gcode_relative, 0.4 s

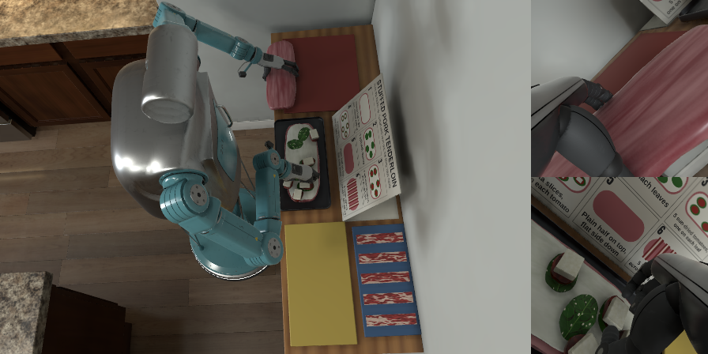R 344 -53 914, 0 1 -100, 99 -16 0, 26, tips 16 18 107, 17 76 108, 6 43 74. L 332 430 862, 27 -6 -96, -95 16 -28, 96, tips 16 21 118, 22 -111 121, 2 -106 122. Base. Camera 288 -636 2367, -4 39 -92, 99 -11 -9

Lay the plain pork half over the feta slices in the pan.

T1 G91 G1 X-18.1 Y-36.0 Z-0.6 A-0.2 B-0.1 C-7.9 S26.8
